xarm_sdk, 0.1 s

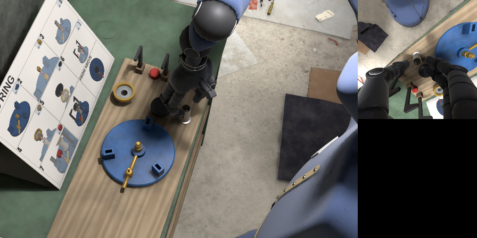R 505 -22 107, 0 1 -100, 33 94 1, 35, tips 0 -30 177, 15 28 178, -15 28 178. Camera 103 640 1428, 26 -40 -88, -78 -62 6
arm.set_servo_cartesian([504.6, -21.6, 107.2, 179.6, -0.1, 160.7])
arm.set_gripper_position(197)
arm.move_thumb(0.0, -29.6, 176.6)
arm.move_index(15.2, 27.8, 177.7)
arm.move_middle(-15.2, 28.4, 177.9)

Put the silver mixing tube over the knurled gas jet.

arm.set_servo_cartesian([505.8, -22.1, 100.5, 180.0, -0.1, 160.7])
arm.set_gripper_position(198)
arm.move_index(15.2, 28.4, 177.6)
arm.move_middle(-15.2, 28.8, 178.0)
